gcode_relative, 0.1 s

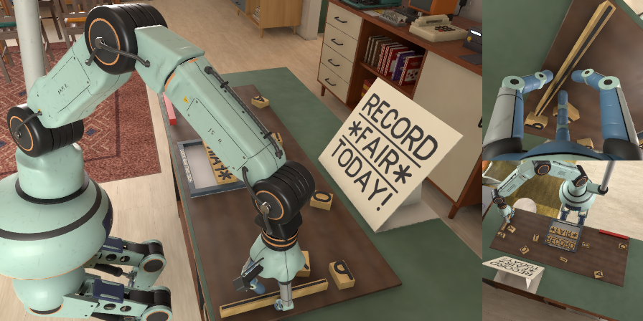R 365 -438 832, 0 -1 -100, 0 100 0, 35, tips 0 -26 146, 22 13 146, -22 13 146. Base. Camera 192 -799 1435, 23 77 -60, 96 -28 0

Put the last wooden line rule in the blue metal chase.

G91 G1 X0.0 Y0.0 Z0.0 A0.0 B0.0 C0.0 S16.7
M100 (thumb) 0.0 1.1 0.6
